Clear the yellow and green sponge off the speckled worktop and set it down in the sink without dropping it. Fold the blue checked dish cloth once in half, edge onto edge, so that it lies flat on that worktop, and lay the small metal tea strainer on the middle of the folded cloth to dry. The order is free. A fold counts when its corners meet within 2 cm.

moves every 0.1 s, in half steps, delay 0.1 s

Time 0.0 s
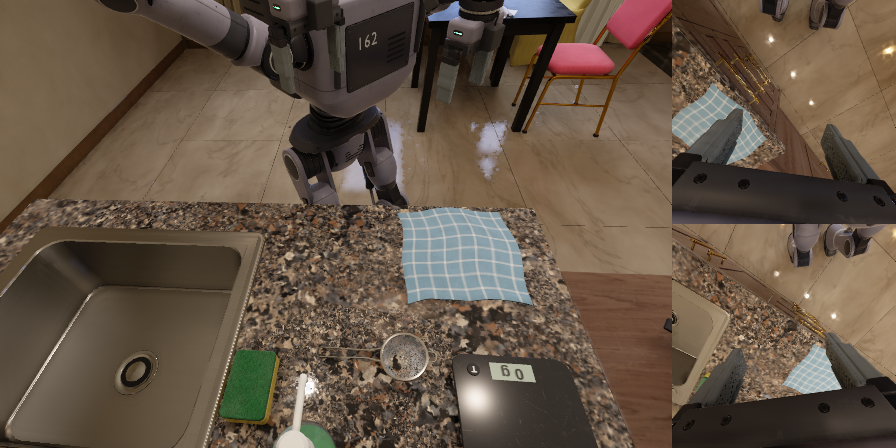C549 R484564389501600500577499564094e414525400 L555583406500600499577501564094e593540467

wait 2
R498498496500504498500
R497498490500512496500
R494496481499520494500
R491494473499528490500
R488492464501536488500e479516506
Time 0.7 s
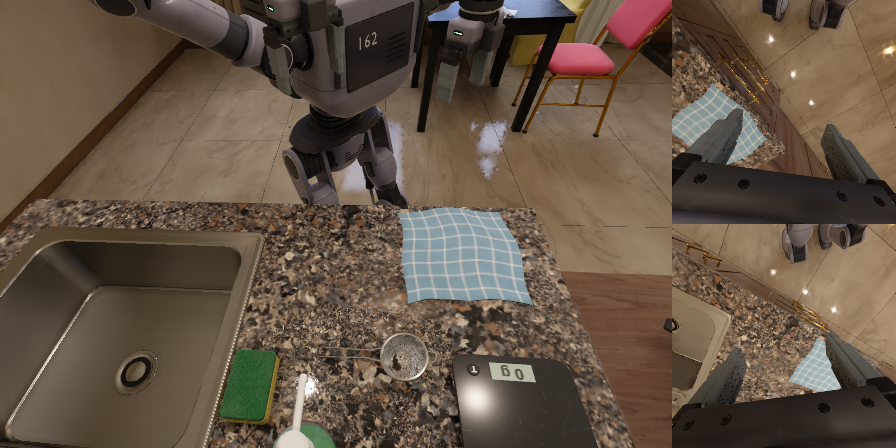C549 R483563386504600500583497555094e413527401 L555583406500600499577501564094e593540467

R485492458502542486500e477516510
R479494451502550484500e473524507
R474496445504556482500e471530505
R469498438508562479500e472534503
R465502434511566477500e470540503
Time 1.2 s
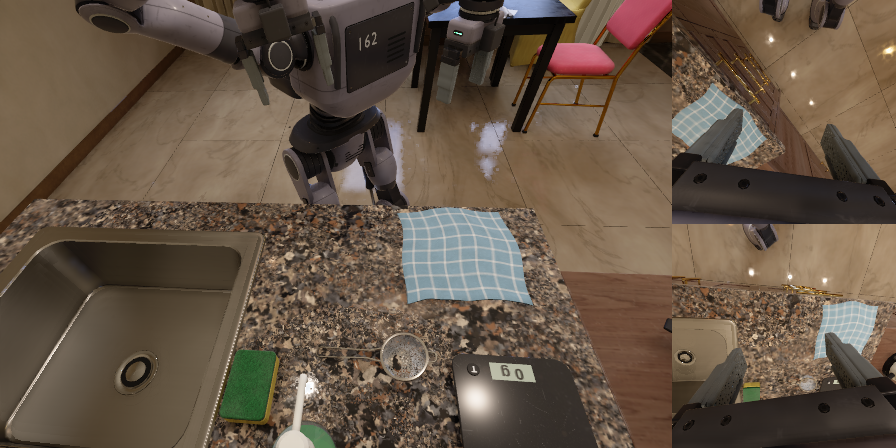C549 R477562374519598498597482513094e406533402 L555583406500600499577501564094e593540467

R462508429512570479500
R458516427516572480500
R456524425521576478500
R456534425524578479500
R458544425528580479500e485556488
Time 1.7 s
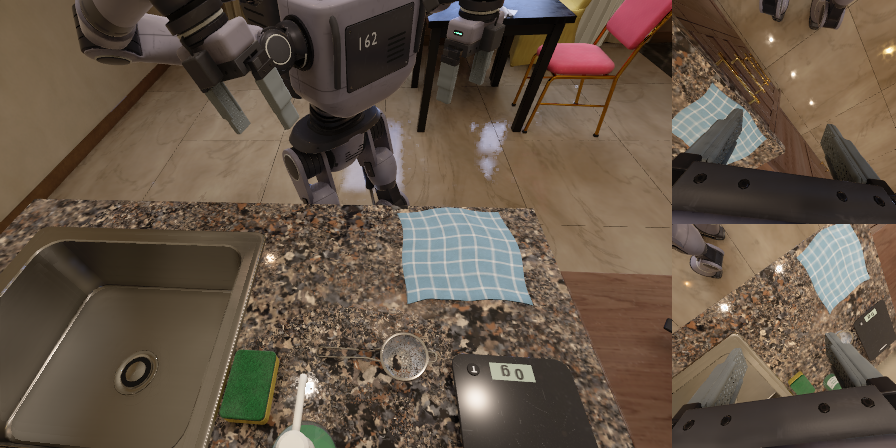C549 R466566354537593495577466446094e399545401 L555583406500600499577501564094e593540467

R462554425530578481500e490562483
R466564426534578484500e496560479
R474570429536576486500e502554478
R483576434538574488500e509552473
R493580439537572492500e516548468
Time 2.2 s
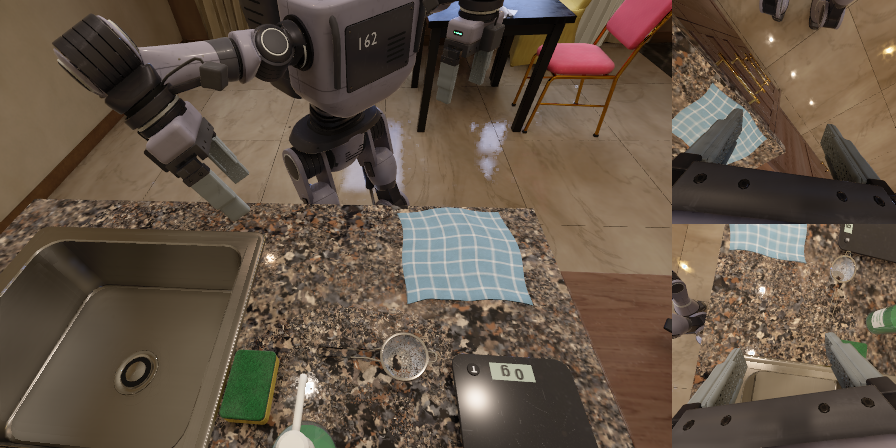C549 R457582335547588493515484402094e397561397 L555583406500600499577501564094e593540467

R500580442537570496500e522542466
R506580444536566500500e528538463
R510578449534564504500e534534462
R515572451531562507500e536522464 Le500498500
R517564454527560511500e538516464
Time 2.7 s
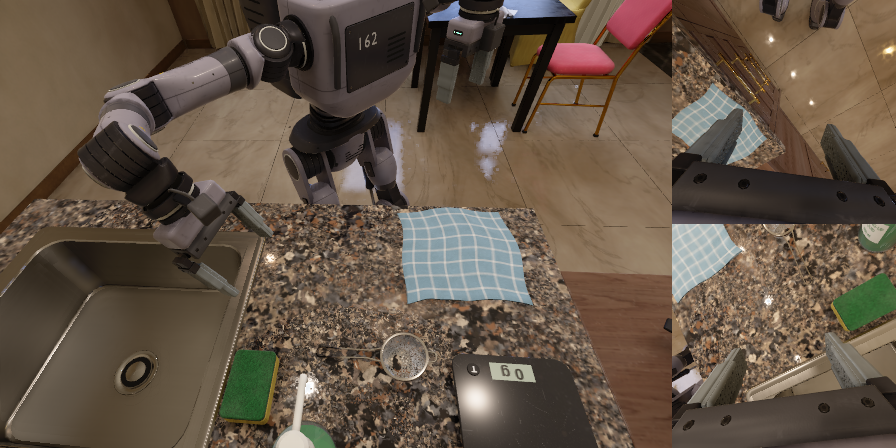C549 R457604320544590495455517412094e403572387 L555583406500600499577501564094e593540467

R520556450523562515500e543508460
R519550456518558516500e542500466 Le500498502
R513536459512554515500e537496472
R509524459506550517500e537492472
R504516460502546516500e537486476 Le500498502
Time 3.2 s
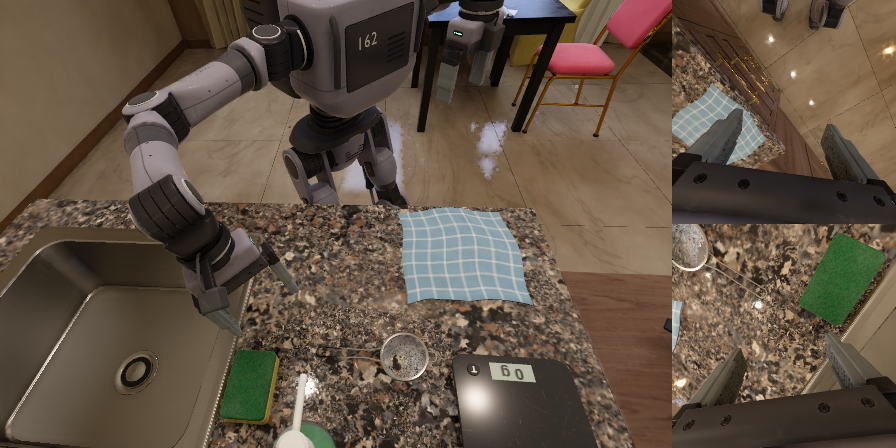C549 R462616308529595492416521450094e415574378 L555583406500600499577501564094e593540467

R500508460500544516500e534482480 Le500500502
R496498463496542514500e530482485
R496492465494538513500e530482485
R494488467493534513500e527478489
R491484471491530511500e521480490
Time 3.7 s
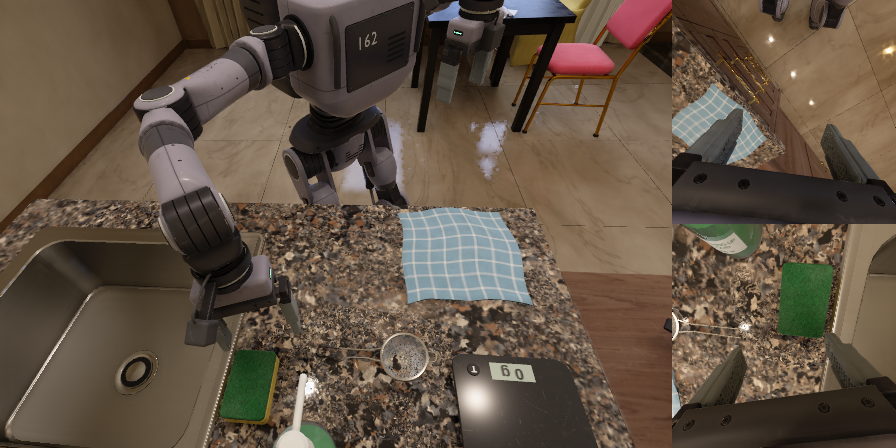C549 R461617298510598483401508487094e424569373 L555583406500600499577501564094e593539467

R491482475491526509500e517486494
R490484479493522507500e517488494
R494488483493516505500e513488495
R495490487496510504500e508492499
R497494494498506502500e504496500
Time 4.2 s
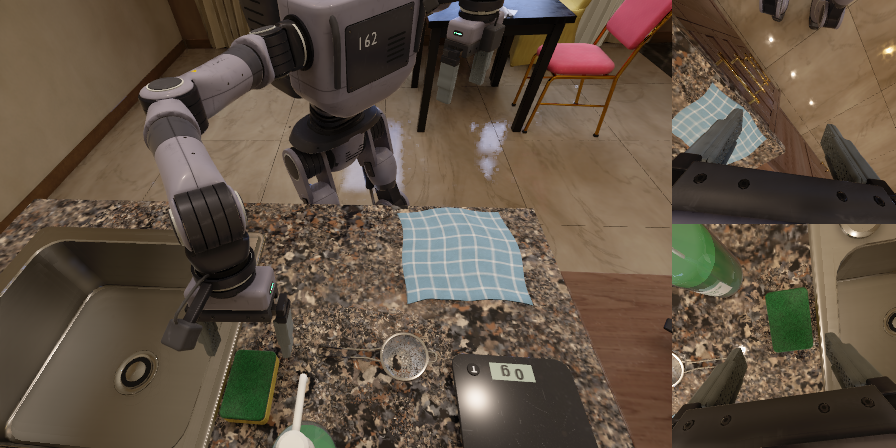C549 R459613292499597475400501507094e429565371 L555584406500600499577501564094e593539467

R498496498e500498502
Re500498500
hold
hold
R499518494
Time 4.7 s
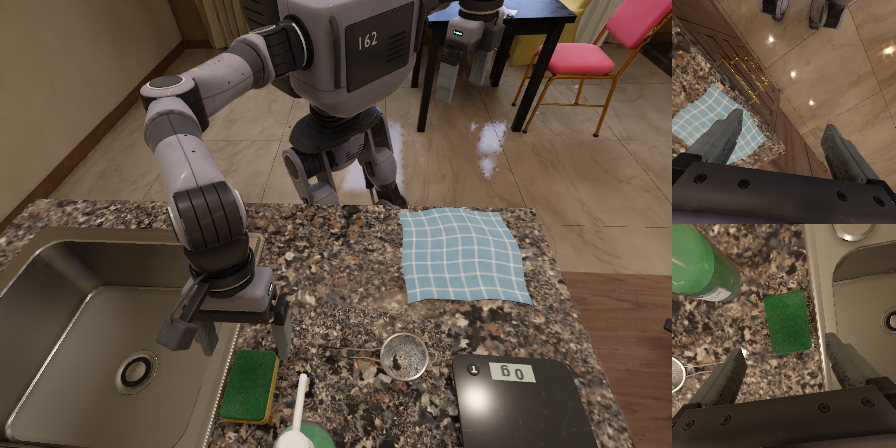C549 R458612292498597475400500509094e429564371 L555583406500600499577501564094e593539467

R495536487
R494548483
R494550483498500500500
R494554481
R494554481
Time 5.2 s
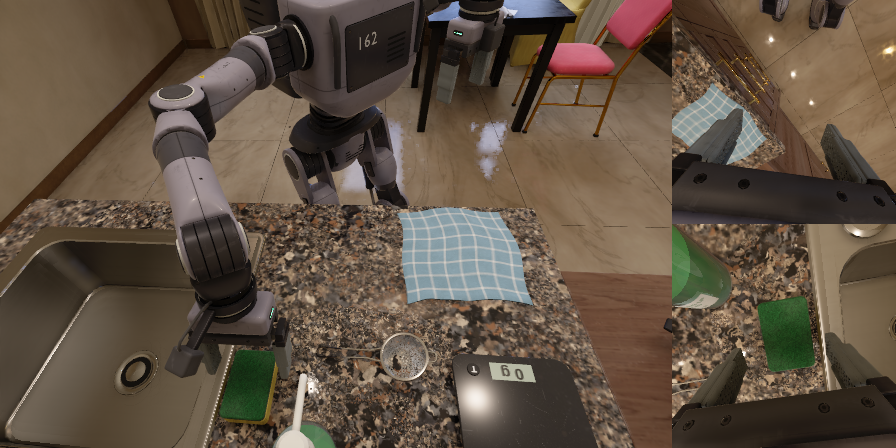C549 R457622288498597474400500509094e432568370 L555583406500600499577501564094e593539467

R496546483
R495534487
R497518494
hold
hold
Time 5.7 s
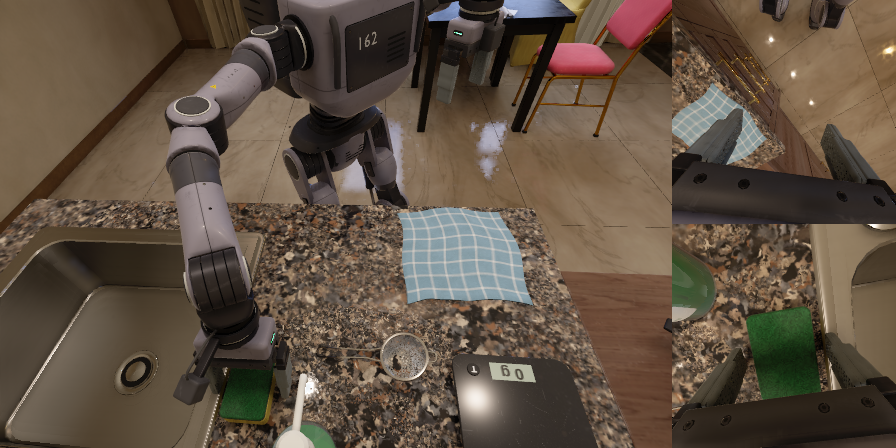C549 R456631285498596474400500509094e436572368 L555583406500600499577501564094e593539467

R500500500500500500460
R500500500500500500460
R500500500500500500460
hold
R500500500500500500460
R500500500500500500488
hold
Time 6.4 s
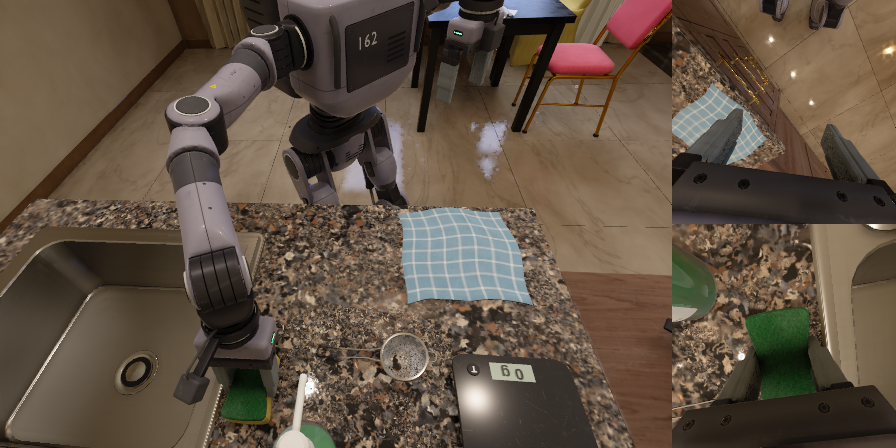C549 R456631285498596474400500509051e436572368 L555583407500600499577501564094e593539467

hold
R500498502
R497484506
R493466509
R489446513
R486436517
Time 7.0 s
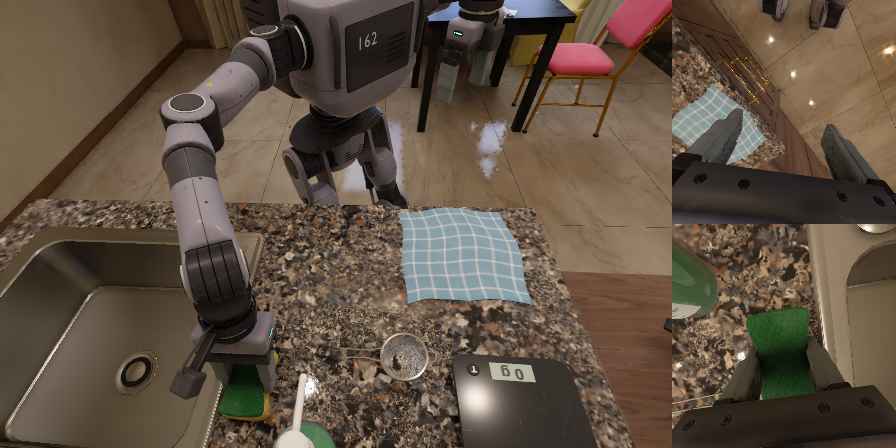C549 R455628286498596474400500509050e434570369 L555584406500600499577501564094e593539467

R486444515
R491462511
R495480506
hold
hold
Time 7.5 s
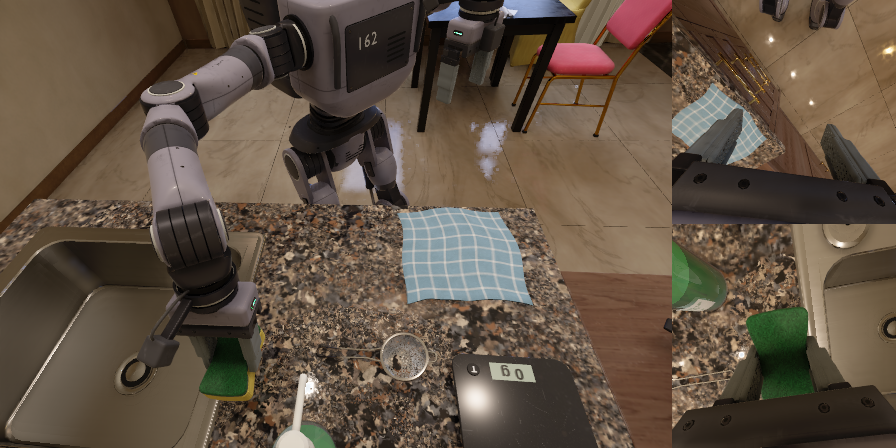C549 R453616289498596474400500509050e428566371 L555583406500600499577501564094e593539467

hold
R482500516502500502500
R462500532
R440500548504500500500
R427498560506500499500
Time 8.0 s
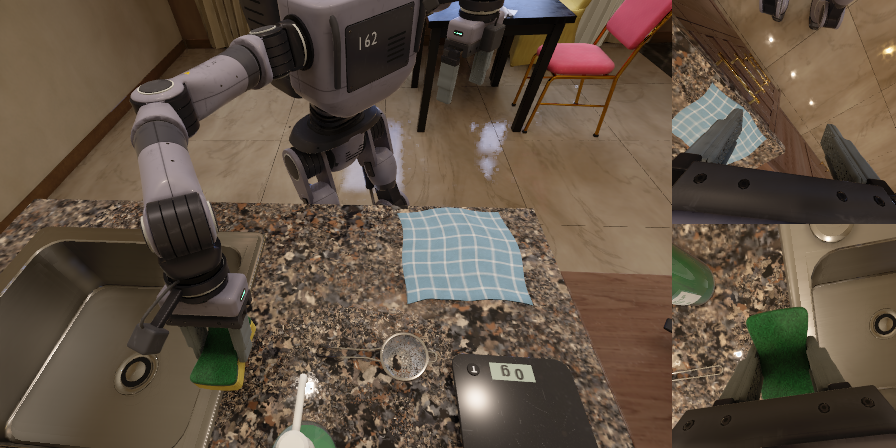C549 R447616294497597475400499509050e424567373 L555583406500600499577501564094e593539467

R420498568506500499500
R418500571506500499500
R416500571506500499500
R416500569506500501500
R418506567506500501500e449528563
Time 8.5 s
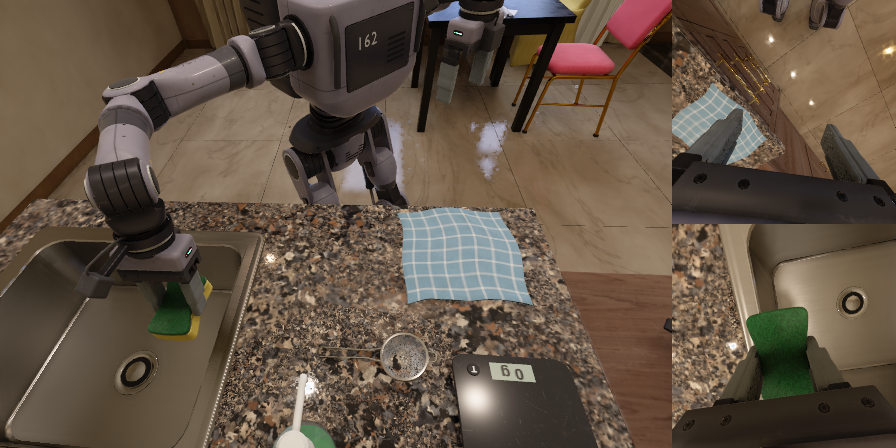C549 R426616312498598479400500509050e403572388 L555583406500600499577501564094e593539467

R418516565506500501500e455534565
R426540554506500501500e463530558
R437564539506500499500e475522546
R455588521
R473600503
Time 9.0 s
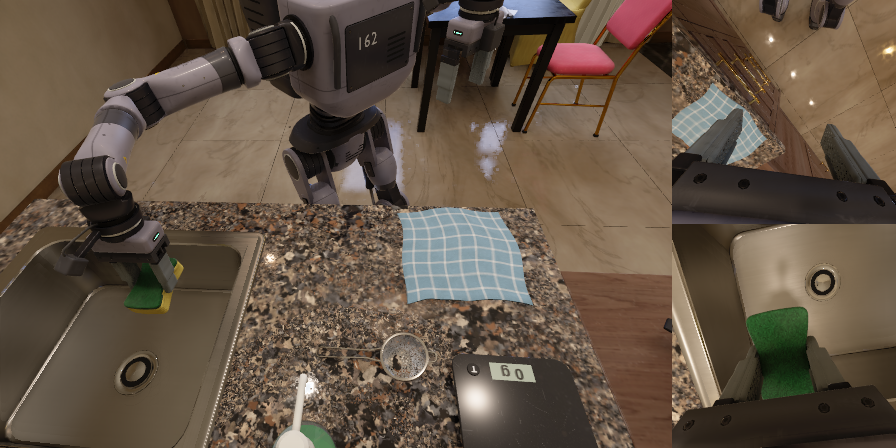C549 R406626326498599484400500509050e391579404 L555583406500600499577501564094e593539467

R485606494502500500500
R487606491e510500481
R489606489e515500475
R491604489e522490462
R491594491500500498500e527482455
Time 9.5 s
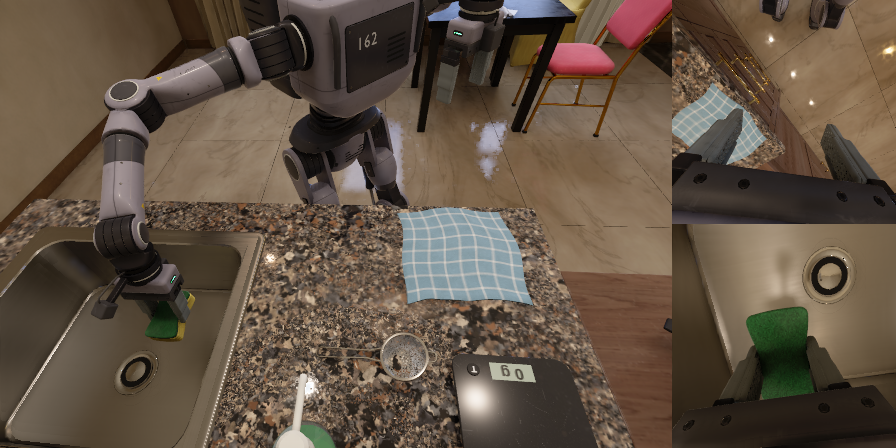C549 R402655324498599485400499509050e393579402 L555583406500600499577501564094e593539467

R493576493e531482455
R494554495
R498536498
R498528500
R500524500
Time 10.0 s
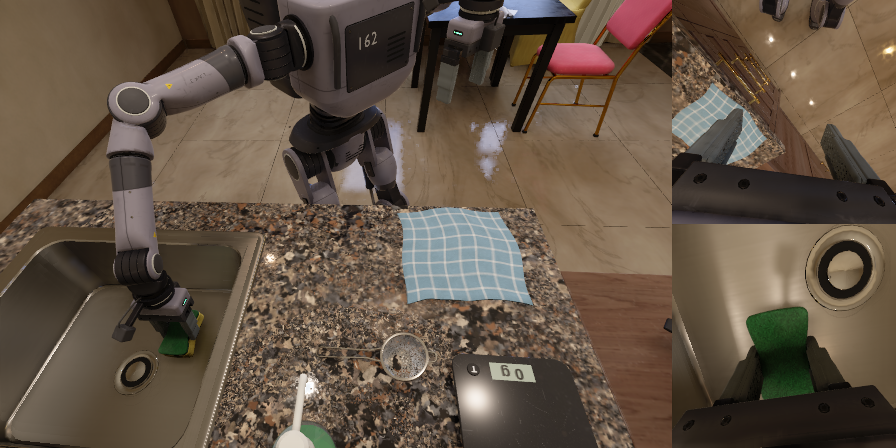C549 R400671323498599485400500509050e400576391 L555583406500600499577501564094e593539467

R502516500
hold
hold
R500500500
R500500500500500500530
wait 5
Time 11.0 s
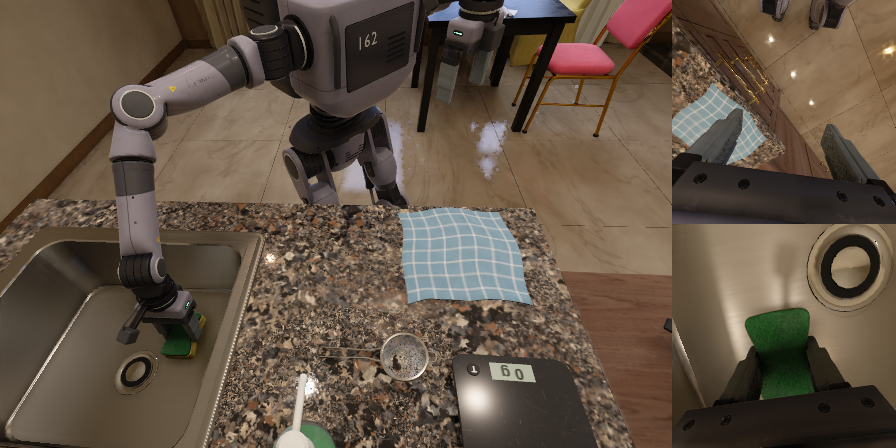C549 R400673323498599484400500509050e402576389 L555583406500600499577501564094e593539467

hold
hold
hold
hold
R500496500
R500478500
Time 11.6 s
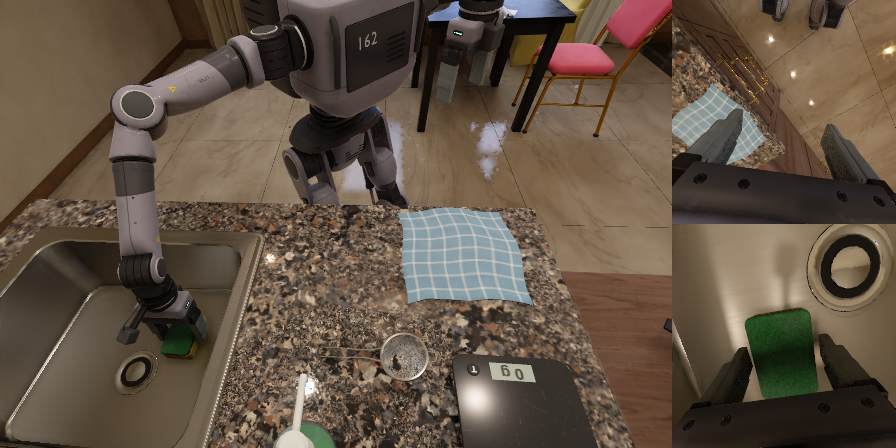C549 R400673323498599484400499509080e402576389 L555583406500600499577501564094e593539467

R502454502
R502428504e467492541 Le500502500
R500406504
R498394504500500502500
R500392504
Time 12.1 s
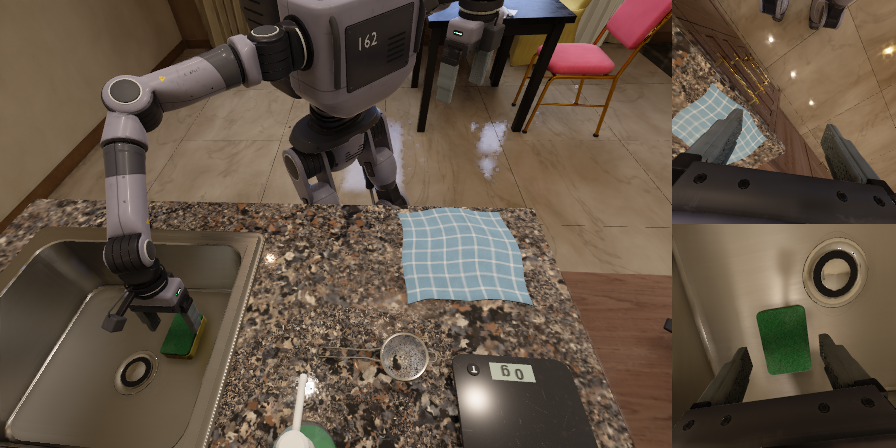C549 R401659324498599485400499509080e395575398 L555584406500600499577501564094e593540467

R501394506
R501396510e487504527
R503398525500500500500
R503406543
R506422559
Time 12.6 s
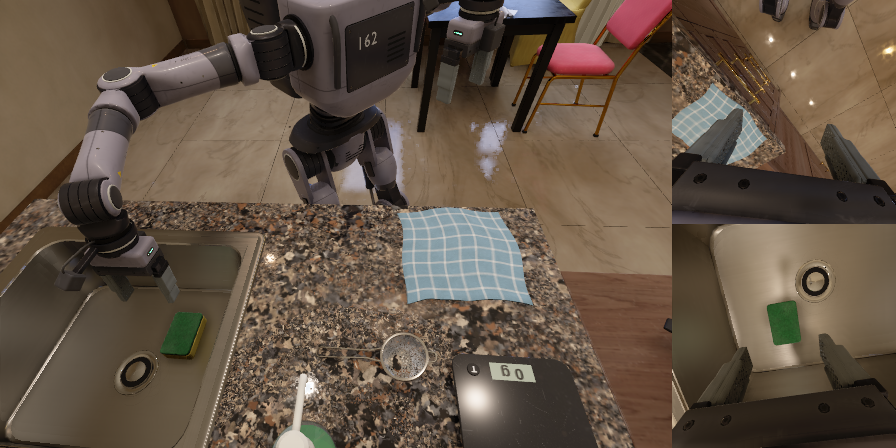C549 R401630327498599484400500509080e390574407 L555583406500600499577501564094e593539467

R507438567
R505456561502500500500
R505472543
R506488523
hold
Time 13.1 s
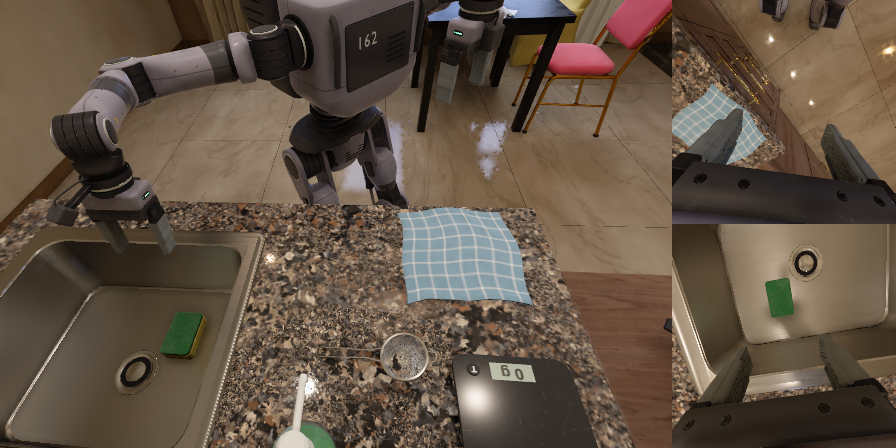C549 R402615342497599484400499509080e385574419 L555583407500600499577501564094e593539467

hold
hold
R500500500
hold
R512500497 L495508493500498500500
R533504496 L486522484500496502500
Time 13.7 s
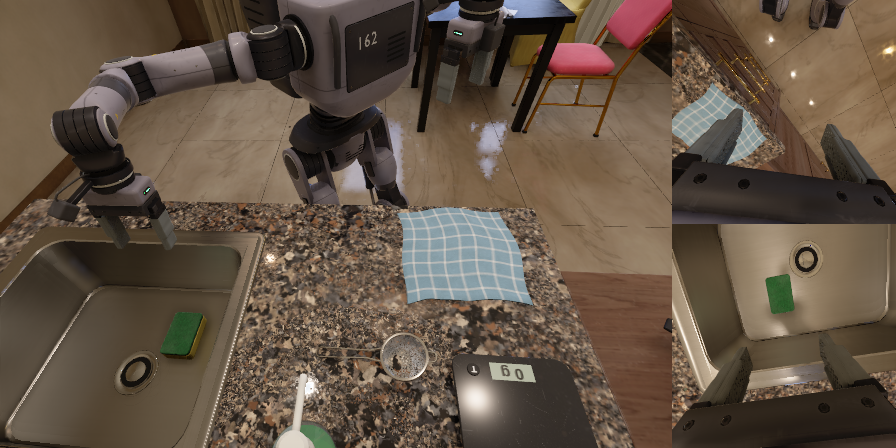C549 R402615343498599485400499509080e385574419 L555584406500600499577501564094e593539467

R559506490500500500497e509502473 L477536475499484506492
R582508485e515502459 L471540471497466512500
R597508480502500498500e522500444 L471538471496454516485
R603508481504498498500 L473536473496450520500
R604508483504498498488 L473534473494448519493
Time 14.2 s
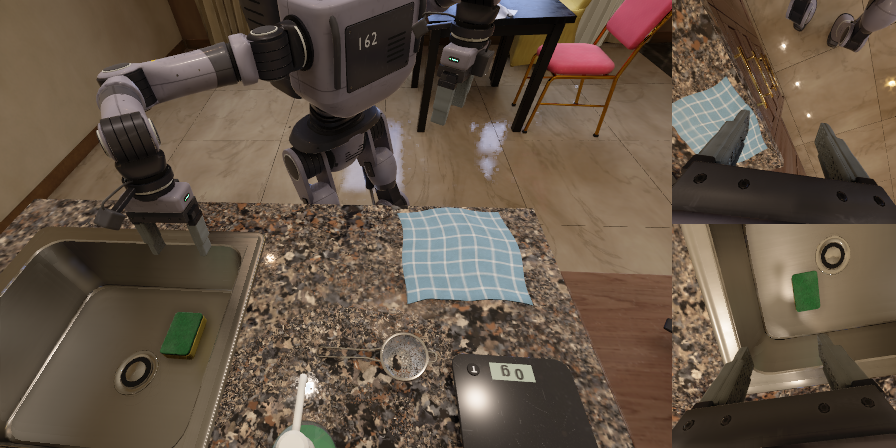C549 R422616339498599486400499509077e388574411 L548593400491600496557508582079e591544463

R604508483504498498500 L473534471494446519500
R602508483504498498494 L475532471496448520493
R603508481504500498500 L475534473496448520500
R603508481504500496493 L475532473496448518493
R605508481 L475534471496446518500
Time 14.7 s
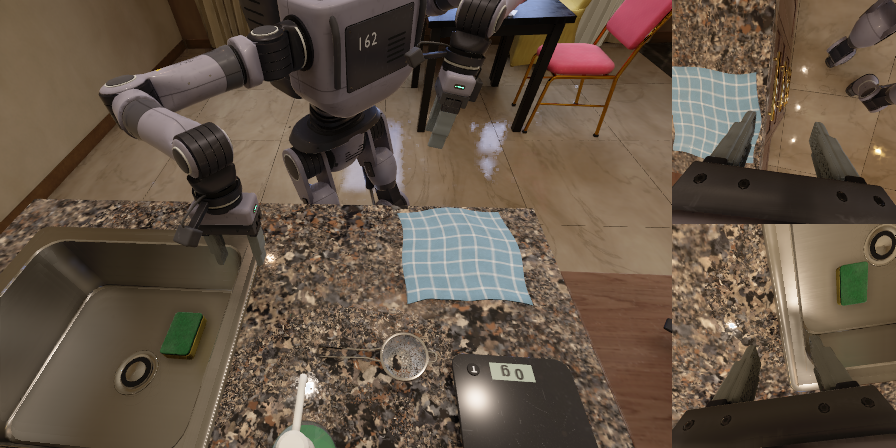C549 R450618334499599490400500508052e399572392 L541602392478596484509518598058e592550461

R603510481502498498494 L475532471494446519493
R603510481504498498500 L477532471494446519500
R602508483504498498494e578496446 L479532470496446520493
R602508483504498498500e584494453 L477534469496448520500
R603508481502498498494e585494457 L479532472494448517492
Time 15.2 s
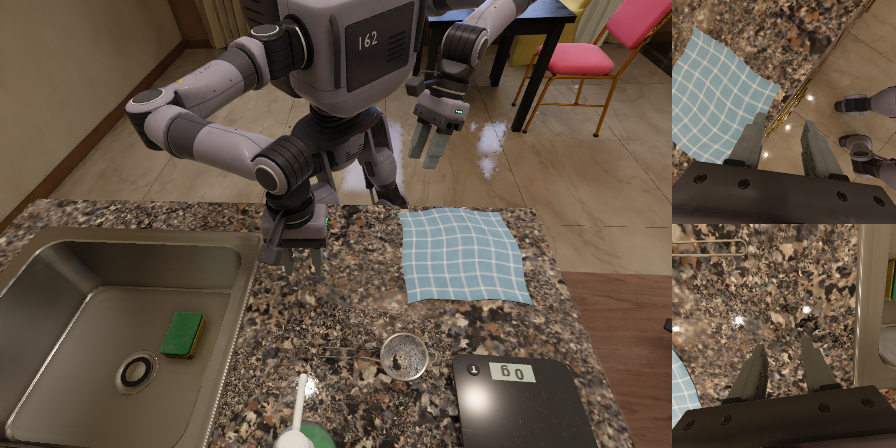C549 R478621329500600494400501506040e418572376 L535611384473591468458519589044e592553460

R605508481502498498500 L479532472494446517500
R605506481504500498494 L479530470494446519493
R603508481504500498500 L479534472496446520500
R603508481502498498494 L481532472496446520494
R599508481502498498500 L483530472496448518500
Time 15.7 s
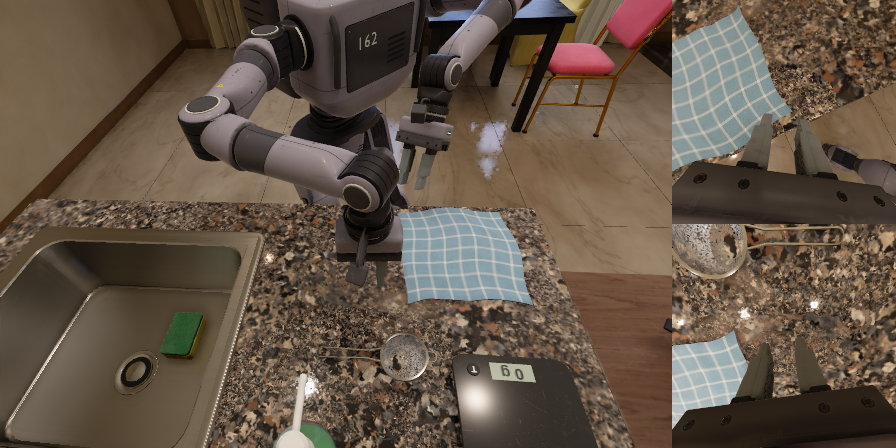C549 R506623324501600498400501505022e443571366 L529620377478585452419511557023e586553457

R582506485502500498500 L486524478496458516497
R562506489502500498500 L488520485497468512500
R535504492 L493512491497480506500
R515500496 L496504496
R504500498498498500497
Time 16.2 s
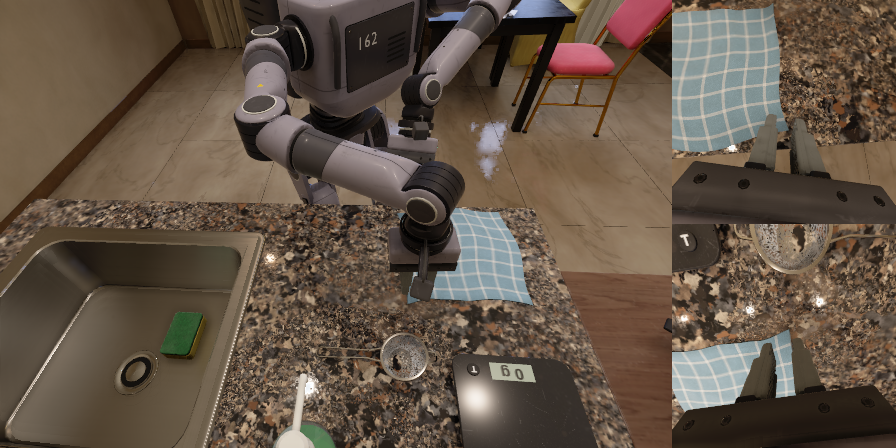C549 R522624321502600500400502505022e465572366 L525625372484581444405503531020e579553453

hold
R500500500500500500500
R498500500
hold
hold
R498512500 L499510494500498502500
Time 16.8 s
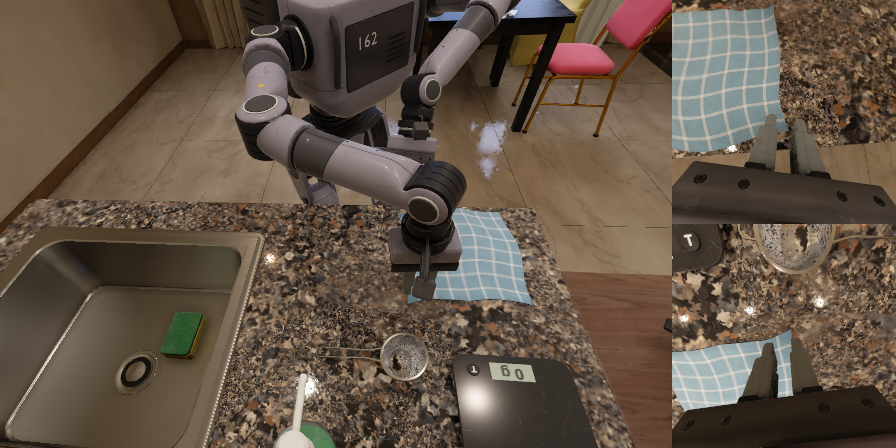C549 R523624321502600500400502504019e465572366 L526625372484581444405503531020e578553453

R496532502 L496526481
R496548504500500498500 L493540475
R497550506 L491540475
R497538506 L494530479
R500520502 L497516490
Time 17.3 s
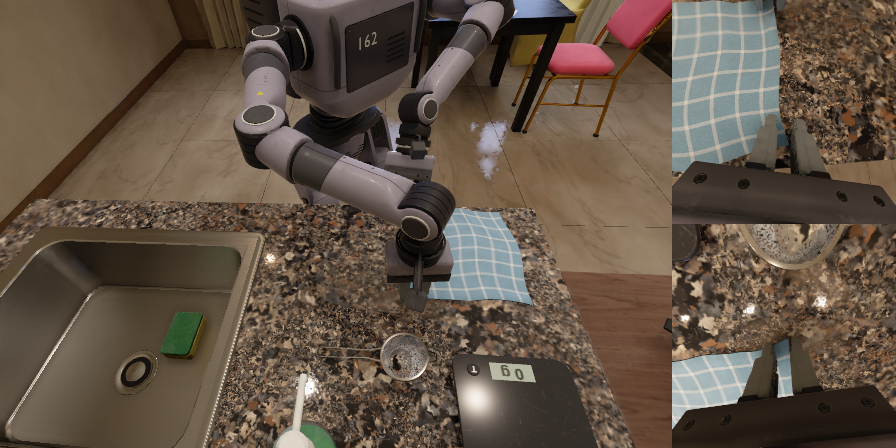C549 R522634321503600500400503504019e463576366 L524632367484581444405502530020e575560450

R498514500 L498510498
R498512500
R498510500 L500508500
hold
R500508500502500502494 L500508498502500500493
R502508500 L502508498
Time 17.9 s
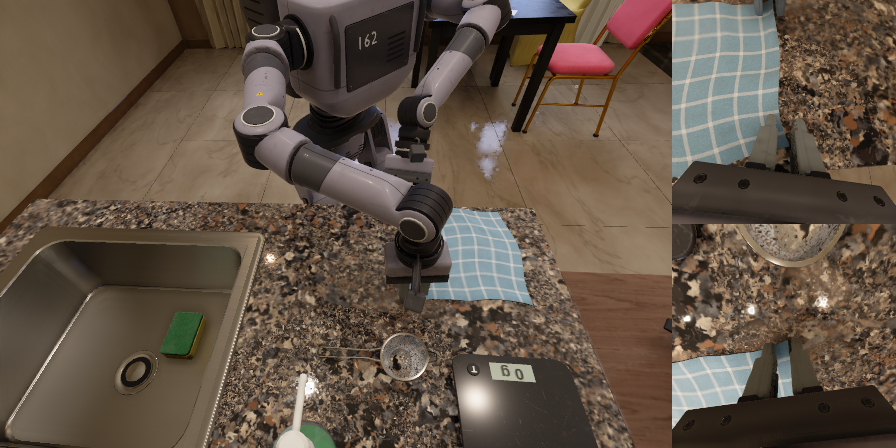C549 R522634321504600499400504504019e463577366 L524633366484581443405503530020e574561450

R504508498500500502489 L504508498500500500488
R508508499 L508508499
R506508499502500502495 L508508499502500502489
R506508499502500500500 L506508499
R506508501 L506508499
